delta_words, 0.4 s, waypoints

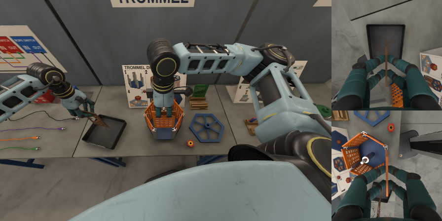R -7 368 237, 0 100 -1, 2 -1 -100, 0, tips 19 -6 130, 19 7 130, -19 7 130, -19 -6 131. L -379 453 290, 0 100 0, 26 0 97, 0, tips 19 6 131, 19 -8 130, -19 -8 130, -19 6 130. Base. Camera 694, 0 83 55, 100 0 0

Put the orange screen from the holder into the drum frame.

R down 12 away 1 tipaway 0t500518490i500468478m500469479r500531479 L right 0 tipaway 0t500486493i500525485m500522487r500479488 B500500500
